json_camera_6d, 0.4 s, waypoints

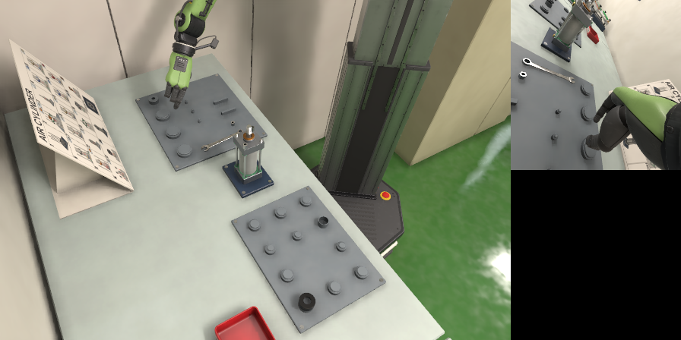R -232 -207 1214, -31 62 72, -3 75 -66, 16, tips 15 25 124, 15 69 126, 6 43 74, -10 40 66. Base. Camera 881, 3 -64 -77
{"arm": {"position": [-0.232, -0.207, 1.214], "rotation": [0.951, 0.225, 0.211, -0.032, 0.753, -0.658], "gripper": 0.016, "thumb": [0.015, 0.025, 0.124], "index": [0.015, 0.069, 0.126], "middle": [0.006, 0.043, 0.074], "ring": [-0.010, 0.040, 0.066]}, "base": [0.000, 0.000, 0.000]}

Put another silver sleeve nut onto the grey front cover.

{"arm": {"position": [-0.257, -0.308, 1.271], "rotation": [0.932, 0.122, 0.341, 0.131, 0.764, -0.632], "gripper": 0.017, "thumb": [0.015, 0.025, 0.124], "index": [0.015, 0.070, 0.126], "middle": [0.006, 0.043, 0.074], "ring": [-0.010, 0.040, 0.067]}, "base": [0.000, 0.000, 0.000]}
